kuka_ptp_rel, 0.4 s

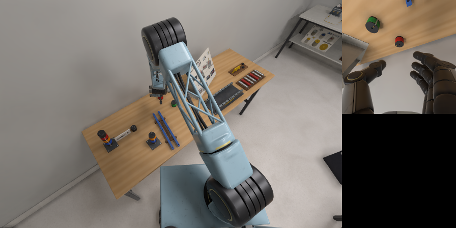R joints -27 58 -7 101 30 -17 -98, 836 240 990, 61 2 -79, -2 100 1, 68, tips 0 -46 175, 30 45 178, 0 45 178, -30 44 178. Torso joints 755. Base. Camera 11 200 1894, 56 -3 -83, -6 -100 0

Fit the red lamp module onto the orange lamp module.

PTP_REL {A1 12.53, A2 7.79, A3 9.54, A4 -9.00, A5 -21.94, A6 0.66, A7 -1.77}
GRIP(68.1)
